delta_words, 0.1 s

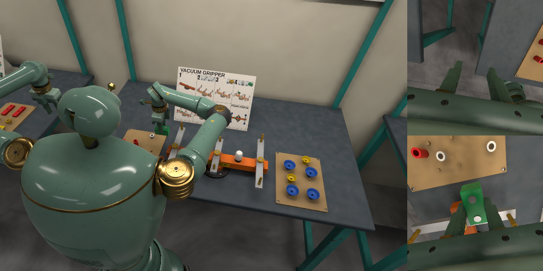R -172 865 872, -1 100 1, 16 -1 99, 31. L -640 777 873, 0 100 0, 98 0 -18, 45. Base. Camera 1019, 2 72 69, 100 -3 0

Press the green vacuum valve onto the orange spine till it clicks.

R right 46 up 6 near 25 tipnear 1 close 11 L right 0 tipaway 0 B500500500
